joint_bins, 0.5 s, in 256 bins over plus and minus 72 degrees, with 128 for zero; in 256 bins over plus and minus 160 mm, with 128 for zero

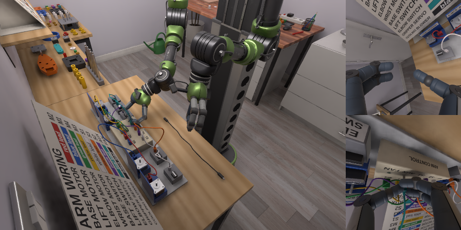R joints -44 -4 73 -73 -56 -23, 503 23 871, 69 36 -63, -52 85 -8, 0, tips 0 -7 130, 12 1 128, -12 12 131. L joints 7 -17 129 -2 -97 45, 445 333 1067, 57 55 -61, -29 -56 -77, 37, tips 0 27 129, 12 -26 131, -12 -27 130. Torso joints 795. Base. Camera 721 608 1502, -43 -57 -70, -81 59 2

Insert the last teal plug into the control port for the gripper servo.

128 128 127 127 128 129 0 128 134 123 128 124 126 128 124 124 128 128 128 128 128 128 74 128 128 128 128 128 128 128 128 128 128 128 128 128
